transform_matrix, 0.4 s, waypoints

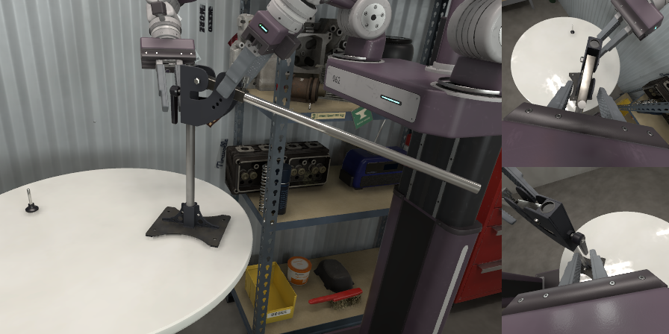R 560 -72 268, 2 67 -74, 100 -2 0, 21. L 466 38 329, 41 -39 -82, -69 -73 0, 52. Camera 665 686 467, -32 -86 -40, -94 32 7
right matrix: 0.017 1.000 0.015 0.560 0.743 -0.023 0.669 -0.072 0.669 0.000 -0.743 0.268; gripper: 0.021
left matrix: 0.598 -0.688 0.412 0.466 -0.565 -0.726 -0.393 0.038 0.569 0.002 -0.822 0.329; gripper: 0.052

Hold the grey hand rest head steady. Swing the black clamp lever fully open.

right matrix: 0.018 1.000 0.017 0.561 0.742 -0.025 0.669 -0.053 0.670 0.001 -0.743 0.246
left matrix: 0.594 -0.688 0.416 0.484 -0.567 -0.725 -0.390 0.022 0.570 -0.004 -0.821 0.297; gripper: 0.012
